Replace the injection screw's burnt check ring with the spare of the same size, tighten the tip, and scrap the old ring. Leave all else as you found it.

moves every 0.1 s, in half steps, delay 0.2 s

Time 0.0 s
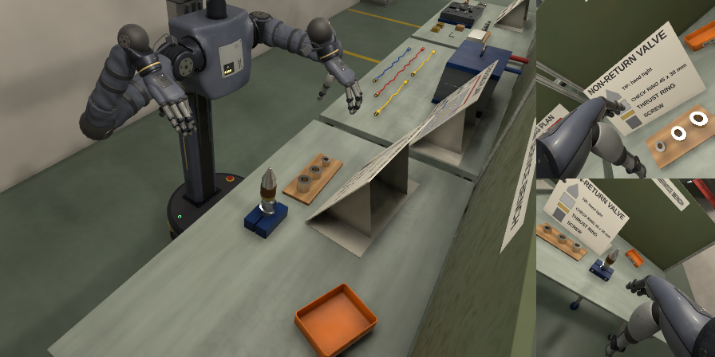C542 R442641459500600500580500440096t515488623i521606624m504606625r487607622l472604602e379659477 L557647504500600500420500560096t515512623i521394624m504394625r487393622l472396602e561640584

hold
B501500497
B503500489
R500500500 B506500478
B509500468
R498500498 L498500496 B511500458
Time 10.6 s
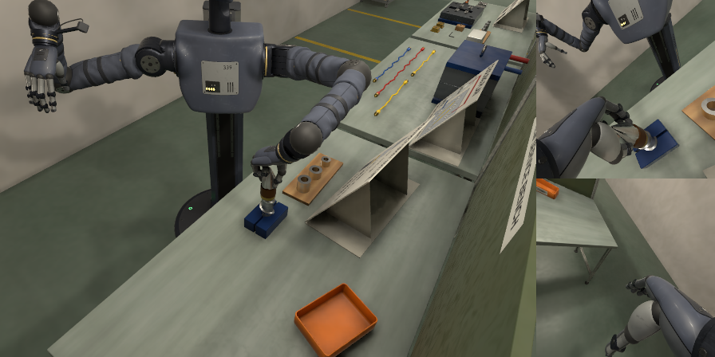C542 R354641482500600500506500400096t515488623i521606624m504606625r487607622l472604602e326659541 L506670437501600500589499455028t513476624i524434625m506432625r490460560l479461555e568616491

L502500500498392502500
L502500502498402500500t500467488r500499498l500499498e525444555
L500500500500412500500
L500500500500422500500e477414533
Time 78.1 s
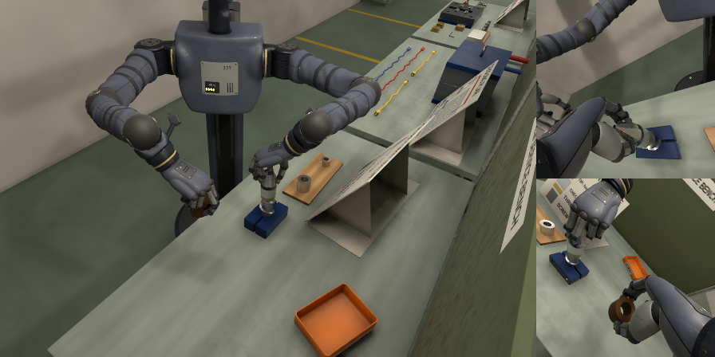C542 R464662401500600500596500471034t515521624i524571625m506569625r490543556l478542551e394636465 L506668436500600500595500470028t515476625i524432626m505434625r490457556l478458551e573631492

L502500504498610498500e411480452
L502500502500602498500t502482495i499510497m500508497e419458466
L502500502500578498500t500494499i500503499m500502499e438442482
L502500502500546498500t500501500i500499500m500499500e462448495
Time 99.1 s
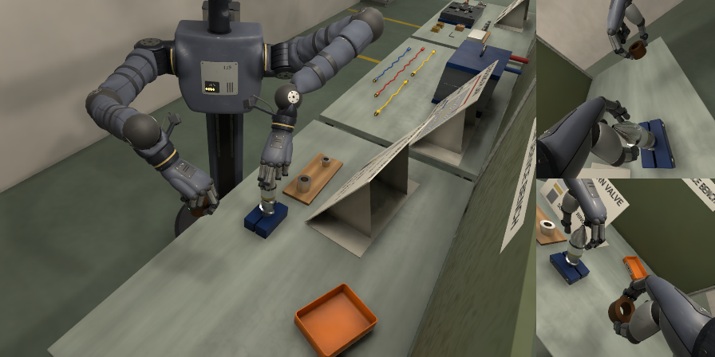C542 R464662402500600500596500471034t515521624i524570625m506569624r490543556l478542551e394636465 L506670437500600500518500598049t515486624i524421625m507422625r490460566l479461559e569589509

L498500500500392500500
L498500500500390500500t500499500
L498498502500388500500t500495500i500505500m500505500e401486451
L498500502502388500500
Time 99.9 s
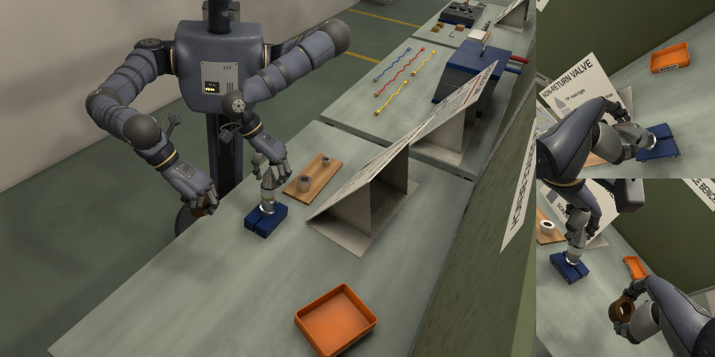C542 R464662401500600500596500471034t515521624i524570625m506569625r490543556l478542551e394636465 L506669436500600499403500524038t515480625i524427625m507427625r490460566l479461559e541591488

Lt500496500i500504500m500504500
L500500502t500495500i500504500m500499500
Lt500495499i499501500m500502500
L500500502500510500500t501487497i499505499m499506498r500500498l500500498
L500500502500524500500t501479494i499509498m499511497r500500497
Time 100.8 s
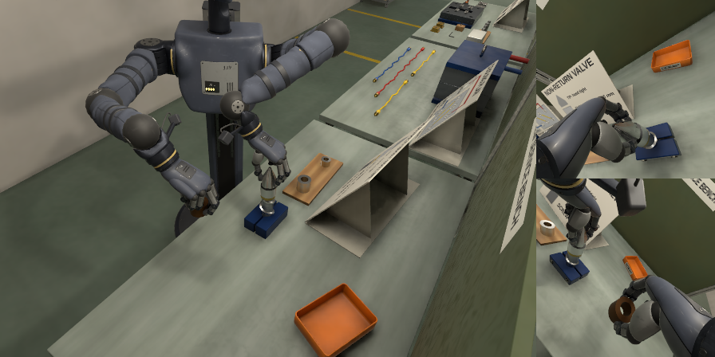C542 R464662401500600500596500471034t515521624i524570625m506569625r490543556l478542551e394636465 L506670437500600500408500538029t516475624i524430625m506431625r490460563l479461557e544591489

L500500500500610500500t501477493i498511497r500500497l500500498e597520551
L500500500500608502500l500500498
L500500500500602502500e585540546
L500500500500592500500r500499498l500499498
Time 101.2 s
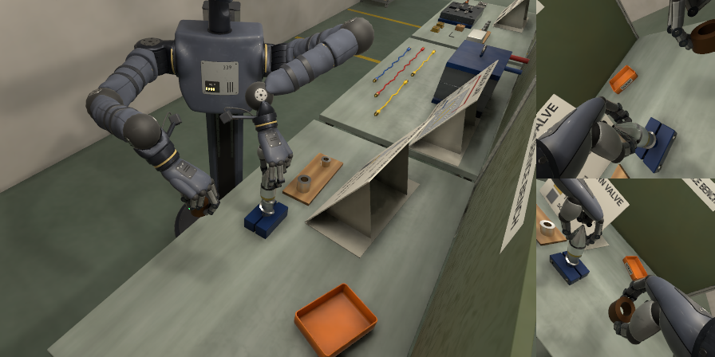C542 R465662402500600500596500471034t515521624i524570625m506569625r490543556l478542551e394636465 L506670437500600500463500593029t515475624i524432625m506432625r490460560l479460554e562593499

L500500502498586500500
L498498500500580500500
L498498500500576500500m500510497r499499499l500499499e534562503
L498500500500576502500e530584491
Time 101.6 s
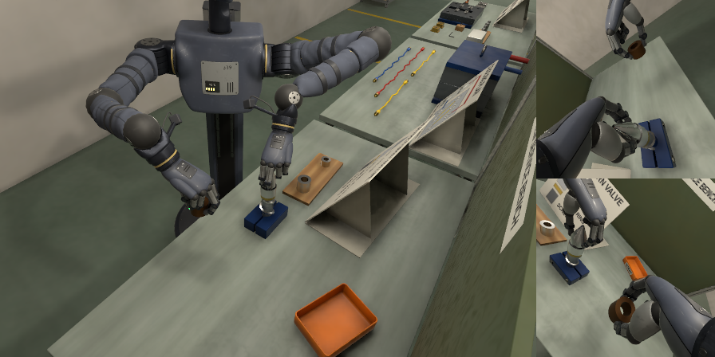C542 R464662401500600500596500471034t515521624i524570625m506569625r490543556l478542551e394636465 L506670437500600500533500595029t515475624i523432625m506432625r490459558l479459552e577602507

L500500500500580500500
L500500500500582500500r500499499
L498500500500586500500
L498500502500594500500
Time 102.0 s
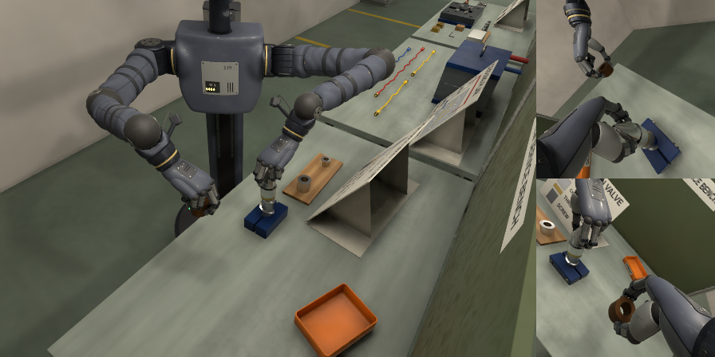C542 R465662401500600500596500471034t515521624i524570625m506569625r490543556l478542551e394636465 L506670437500600500583500555029t516475624i524431625m506432625r490459557l478458551e582618504

L498500502500604500500
L498500502502608498500e434516434
L498500502502610498500
L498500502500612498500
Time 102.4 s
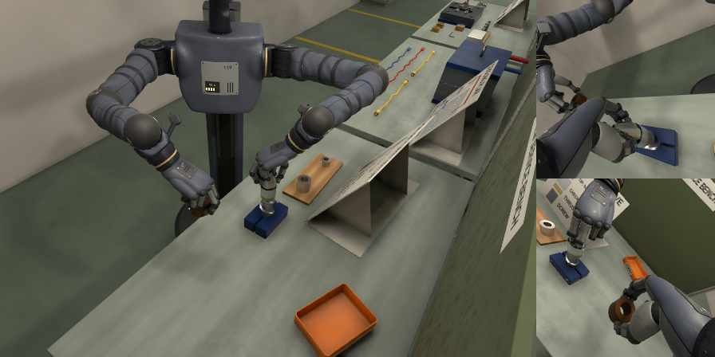C542 R465662401500600500596500471034t515521624i524570625m506569625r490543556l478542551e394636465 L506670437500600499600500497028t516475624i524431625m506432625r490458556l478458551e577625496

L498500502500612498500e406498439
L498500502500612496500
L498500502500600496500t500486497i499507499m500506498e417486462
L498500502502572496500t500498500i500501500m500501500e439472478
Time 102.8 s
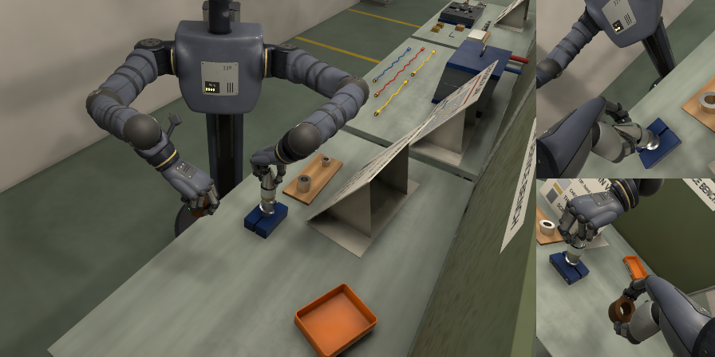C542 R465662401500600500596500471034t515521624i524570625m506569625r490543556l478542551e394636465 L506670437499600499558500418028t516475624i524431625m506432625r490458556l478458551e555626480

L500498502500542496500t500501500i500499500m500499500e462464491
L500500502500510496500t499502500i500498500m500497500
L502500502500474496500t499503500i500497500m500496500
L502500502500432498500t499506500i500494500m500493500r500501501l500501501e547500519
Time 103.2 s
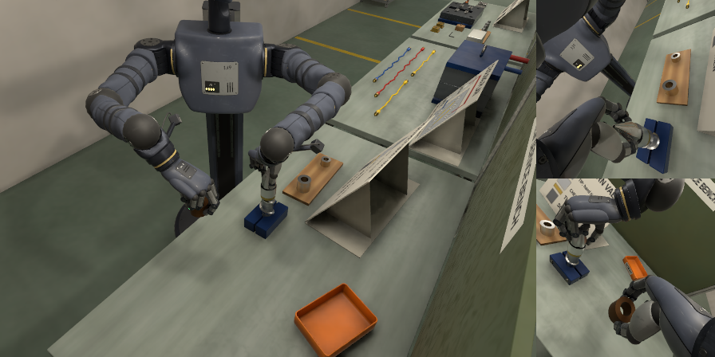C542 R464662401500600500596500471034t515521624i524570625m506569625r490543556l478542551e394636465 L506670437499600499516500401032t516477625i524430625m506431625r490458556l478458551e547621477

L502500502500402500500t499508500i500493500m500492500r500503503l500500503
L502498502500390500500t500506500r500501506l500501504e587494546
L502498502500388500500t500503500i500497500r500501505l501503504
L500496502500388502500l501502504e588484566
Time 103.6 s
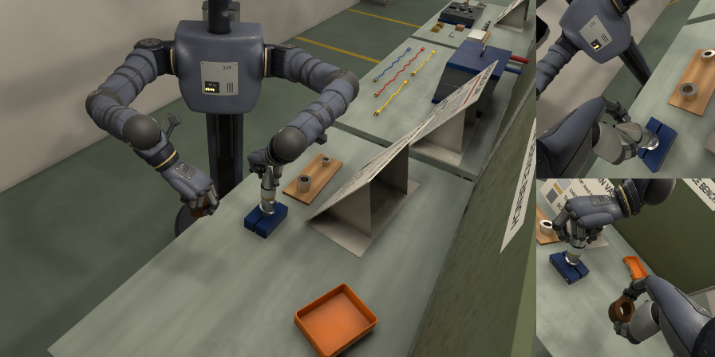C542 R464662401500600500596500471034t515521624i524570625m506569625r490543556l478542551e394636465 L506670437500600500557499418043t515482625i524424625m506424625r490459557l478459552e556621481

L500498502498388502500r500500502l501501504
L500498502498388500500r500500502e566470572
L500498502500394502500r500500502
L500498502498406502500r500500502l500500501e529452553
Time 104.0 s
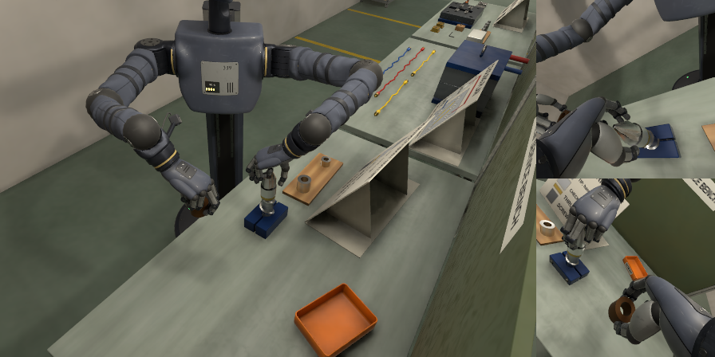C542 R464662401500600500596500471034t515521624i524570625m506569625r490543556l478542551e394636465 L506670437501600500599499488049t515486625i524422625m506421625r490460563l479461557e574618495

L498498502498416502500r500500502
L498498502498424500500e489430530
Rt503530491 L498500502500430500500
L500498502500434500500
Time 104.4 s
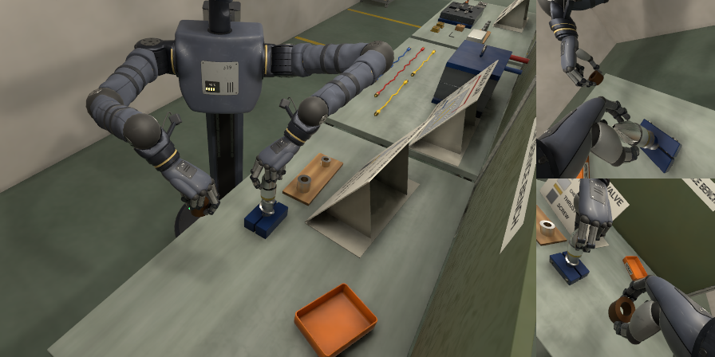C542 R465662401500600500596500471034t515521624i524570625m506569625r490543556l478542551e394636465 L506670437500600500583500556049t515486625i524421625m506421625r490460565l479461559e580608506

L500498502500434500500e470454503
L500498502500430500500e480486489
L500500500500428500500e487508476
L500500498500422500500e483520464
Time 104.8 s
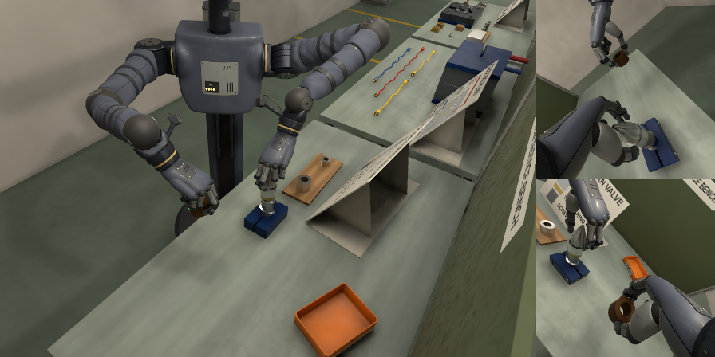C542 R464662401500600500596500471034t515521624i524570625m506569625r490543556l478542551e394636465 L506670437500600500545500589049t515486625i524422625m506421625r490460566l479461559e574595509

L498500498500408500500e461516449
L498500500500396500500
L498498500500390500500
L498498500500388498500t500495500i500505500m500505500e399476447
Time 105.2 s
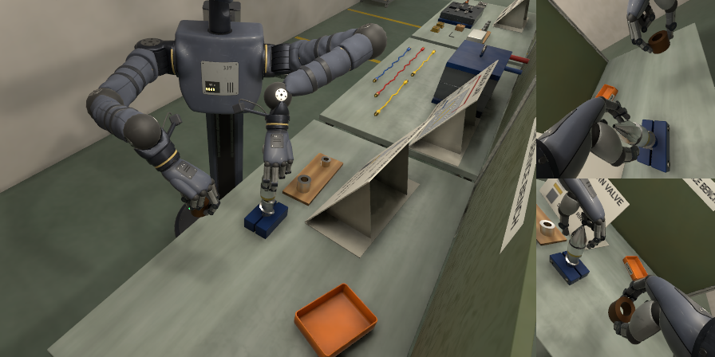C542 R465662401500600500596500471034t515521624i524570625m506569625r490543556l478542551e394636465 L506670437500600500486500599049t515486625i524422625m506421625r490460566l479461559e570598502

L498500502500388498500
L498502502502394500500t500495500i500505500
L500502502502420500500t500495500i500505500m501505500e441506470
L500500502502450500500t500495500i500505500m501505500
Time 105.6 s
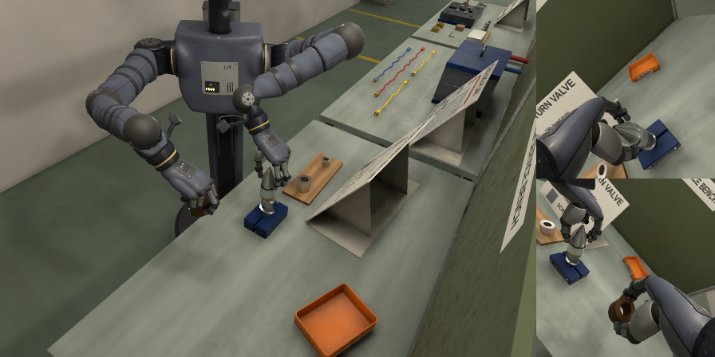C542 R464662401500600500596500471034t515521624i524570625m506569625r490543556l478542551e394636465 L506670437500600499418500557042t515482625i524425625m506425625r490460566l479461559e551594490

L500498502500478500500t500495500i500505500m500505500
L500500504502494500500t500495500i500505500m500505500
Lt500498500i500501500m500501500
L500500502500500500500t500490497i499505498m500504498r500499499l500500499
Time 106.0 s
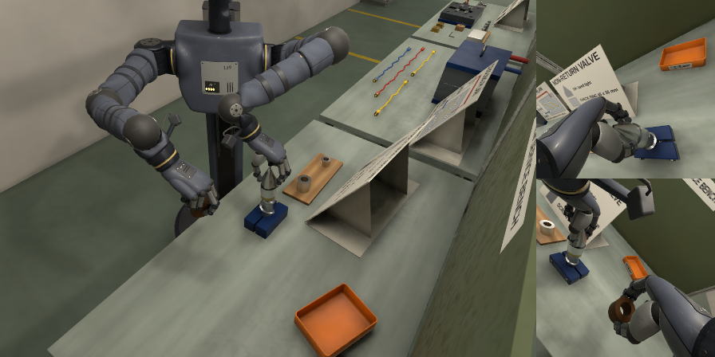C542 R464662401500600500596500471034t515521624i524570625m506569625r490543556l478542551e394636465 L506670437500600499402500519033t515478625i524430626m507430625r490460566l479461559e542595486

Lt501481494i498509497m499508496r500500497l501500497
Lt501477493i498512497m499511496
Lr500500497
Lr500500497l501500497
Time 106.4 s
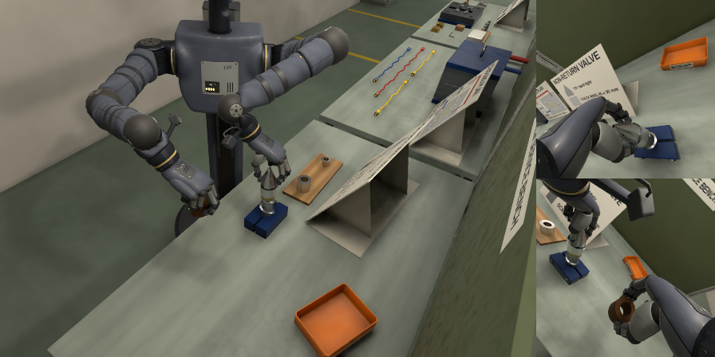C542 R464662401500600500596500471034t515521624i524570625m506569625r490543556l478542551e394636465 L506670437500600500402500518030t515476624i524431625m506431625r490460565l479461558e542595486

L500498502500510500500t502479494
L500498502500526500500t502474492i498513496m500512496r500500497
L500498502500552500500t501477493i499512497m500511496r500500497l500500498
L500498502500584500500l500500498e559490532
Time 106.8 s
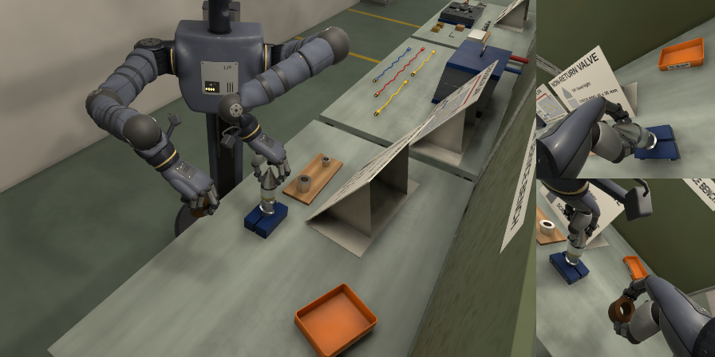C542 R464662401500600500596500471034t515521624i524570625m506569625r490543556l478542551e394636465 L506670437500600500403500524028t516475624i523432625m506431625r490460561l480461555e543595486

L500498502500604500500r500499498
L500498502500610500500i498511497r500499498l500499499e593510549
L500498502500610502500t501474492i498513496m500512496l500499499
L500498500500610502500t502471490i498515496m500513495r499499499e595534555
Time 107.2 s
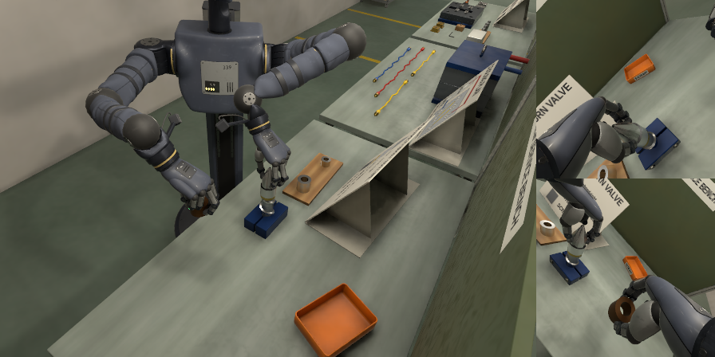C542 R464662401500600500596500471034t515521624i524570625m506569625r490543556l478542551e394636465 L506670437501600500437500577028t516475624i524432625m506432625r491460558l479461553e554594492

L500498500500602500500t502468488i498516495m500515494l500499499
L500498502500592500500r499499499
L500498500500586502500r500499499l500499499e549538531
L500498500500580502500r500498499
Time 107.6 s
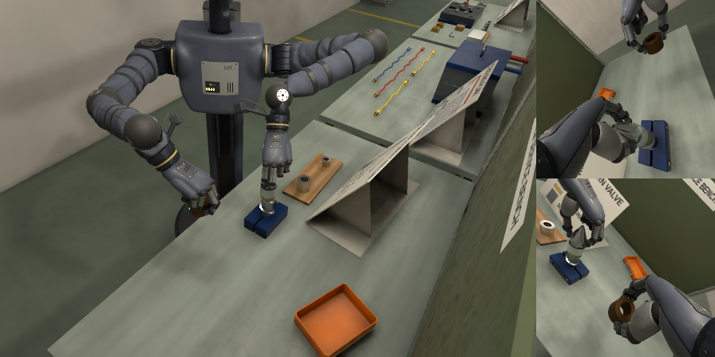C542 R465662401500600500596500471034t515521624i524570625m506569625r490543556l478542551e394636465 L506670437501600500518500598028t516475624i524432625m506432625r490459557l479459551e576603505

L500498500500578502500e530550507
L500498500500578502500e524572493
L500498500500580500500e515586480
L498498500500582500500e499588468
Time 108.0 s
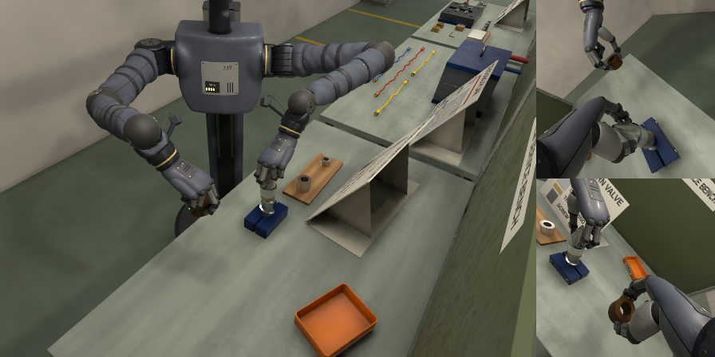C542 R465662401500600500596500471034t515521624i524570625m506569625r490543556l478542551e394636465 L506670437500600500565500576028t516475624i524433625m506432625r490457556l478459551e581610507

L498498500500590500500e479578455
Rt504530491 L500498500500602500500
L498500500500610498500
L498500500500612498500
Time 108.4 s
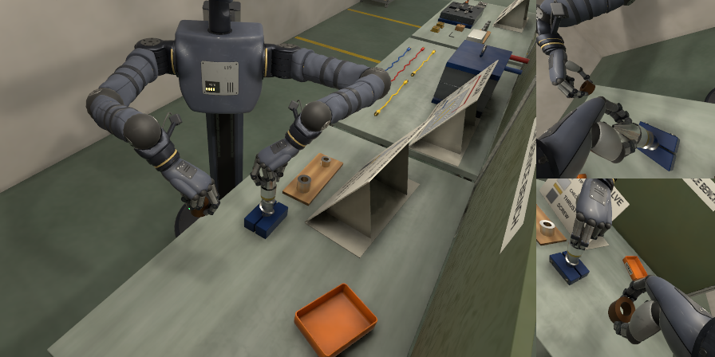C542 R465662401500600500596500471034t515521624i524570625m506569625r490543556l478542551e394636465 L506670437500600500598500522028t516475624i524433625m506432625r490457556l478459551e582627501

L498500500502612498500e414496432
L498498500502610498500
L498498502500604498500e411488446
L498500504500590498500t496469488i498517495e427480464
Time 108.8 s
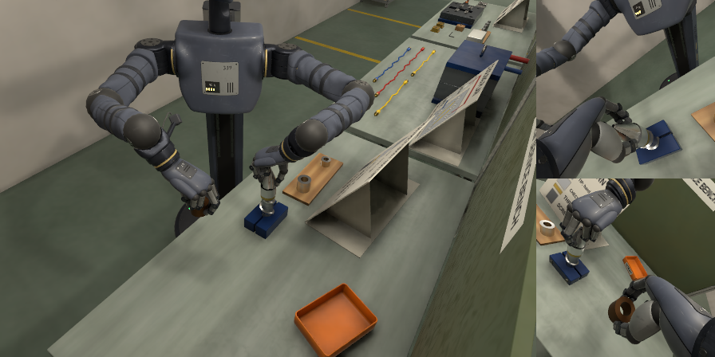C542 R465662401500600500596500471034t516521624i524570625m506568624r490543556l478542551e394636465 L506670436499600499576500435027t520475624i524432625m506433625r490457556l478459551e563631484

L500498504500576496500t492469488m500512495e437464474
L502498504500564496500e448462483
L502498502500546498500t487469488e464466491
L502498502500524498500t484469488i498518494
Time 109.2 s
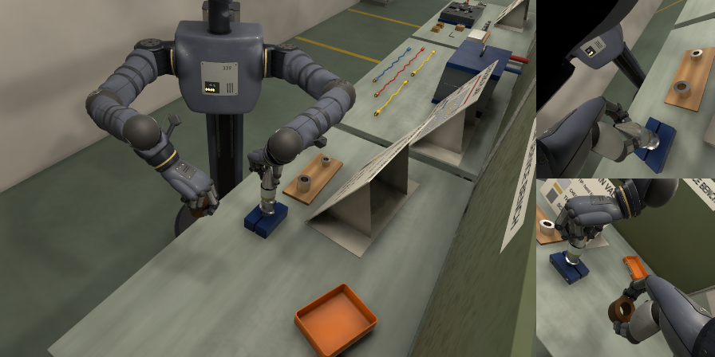C542 R464662401500600500596500471034t516521624i524570625m506568624r490543556l478542551e394636465 L506670437499600500534500406026t527474624i523431625m505434624r490457556l478459551e552627478

L504498502t480470488
hold
Lt478470488
R500488502 Lt488484496i500510498m501506498
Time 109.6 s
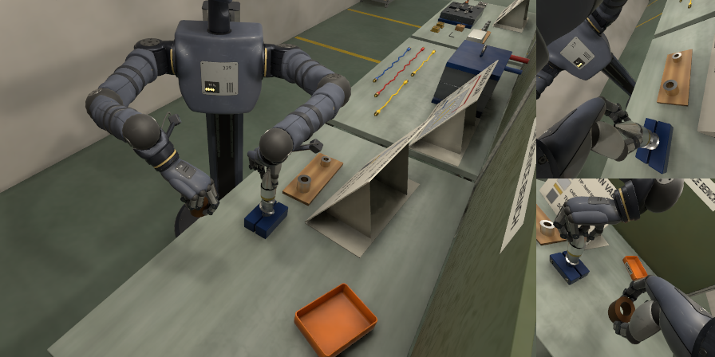C542 R464662401500600500596500471034t516521624i524570625m506568624r490543556l478542551e394636465 L505670437500600500521500402025t529473623i522431625m504435624r490457556l478459551e548623477

R500472502 L504496502t501500500i501500500m500501500
R502446502 L504494502500502500500t500501500i500499500m500498500
R502422502 L502490502500494500500t500503500i500497500m500497500
R502408502e526438501 L502480502500486500500t499500500i499500500m500499500
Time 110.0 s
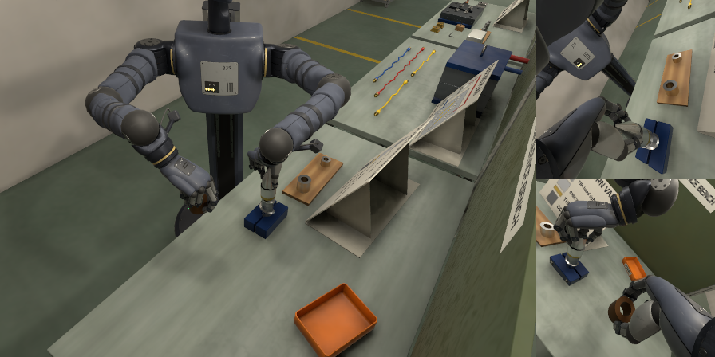C542 R464656401500600500596500471034t516521624i524570625m506568624r490543556l478542551e395633465 L506670437500600500521500402028t530474624i523429626m504433625r490457556l478459551e548623477

R502406502e530434505 L502468502500484500500t499501500i500499500m500499500
R500414502 L500448502500478500500t495510501i500491500m501490500r500501502l500501502
R500430502 L500426502500466500500t491519501i501482500m501480500r500502506l500502505e514464514
R500450502 L510418508500454500500t490508500i501493499m502492500r500501504
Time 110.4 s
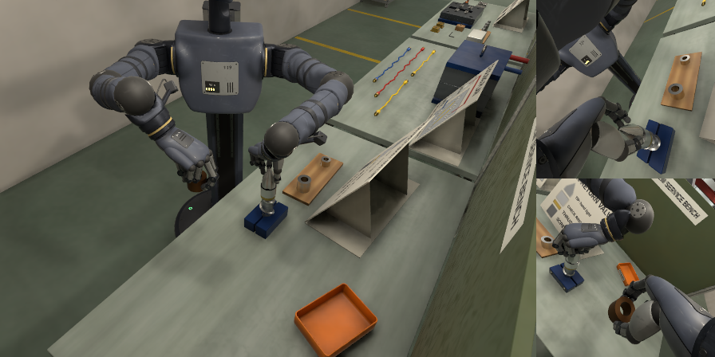C542 R465639401500600500596500471034t516521624i524570625m506568624r490543556l478542551e399623466 L506665437500600500531500405031t529475624i522428626m504431625r490457556l478459551e549621478

R500468502t502530491m500488496 L525430521500444500500t491510500i501491500m502490500r500503504
R500480500 L541448533500438500500t494513500i501487500m501487500r500502504l501501503
L551462539500436500500t497522499i500478499m501478500e596482569
R502496502 L549472539500440500500t498520498m500481500l501501502e588486572
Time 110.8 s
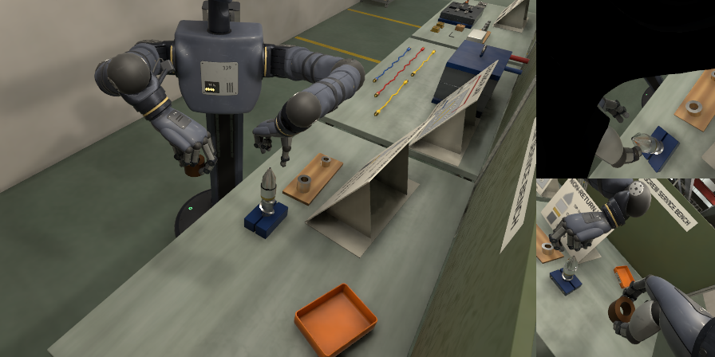C542 R464630401500600500596500471034t515521624i524570625m506569625r490543556l478542551e405615467 L509649440500600500563500422060t518490625i523414626m506416625r490460561l478461556e556614483

L543478535500448500500t499512498r500499502l500500502e572494566
L531484527500462502500e553500551
L519488519500476502500m500499500
L510494510500486500500
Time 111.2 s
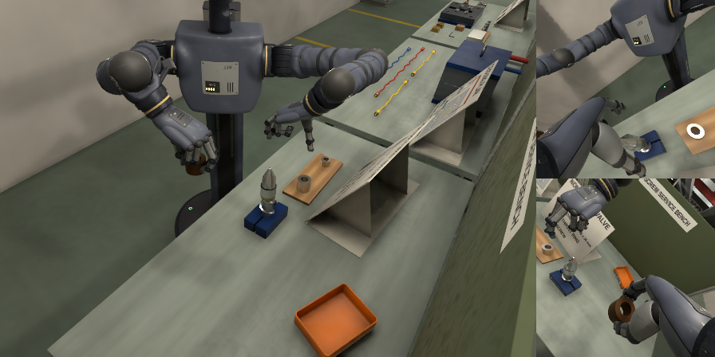C542 R465629402500600500596500471034t515521624i524570625m506569625r490543556l478542551e405615467 L520643448500600499590500457096t515512623i523394624m506394625r490460565l478462559e577612501

hold
hold
hold
B501500503
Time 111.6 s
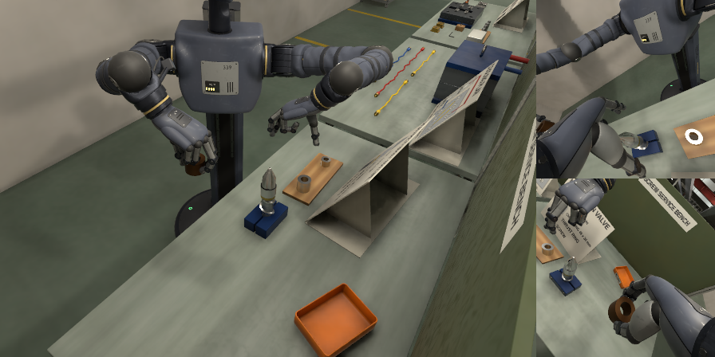C542 R465630401500600500596500471034t515521624i524570625m506569625r490543556l478542551e405615467 L521642450500600499593500463096t515512623i523394624m506394625r490460566l478461559e580612504

B503500510
B506500520
L504500500 B509500532
R506500500500498502500 B512500542
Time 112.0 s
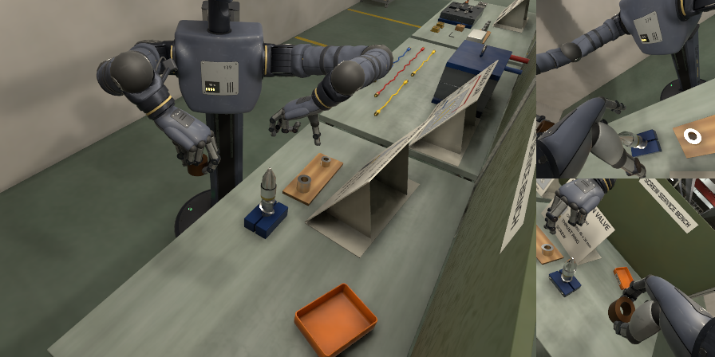C542 R469629401500600500597500474034t515521624i524570625m506569625r490543556l478542551e408615464 L524642450500600499594500466096t515512623i523394624m506394625r490460566l478461559e581612505

B514501551
L504500502 B516501559
R502496502 B519501566
R502496502 B521501571
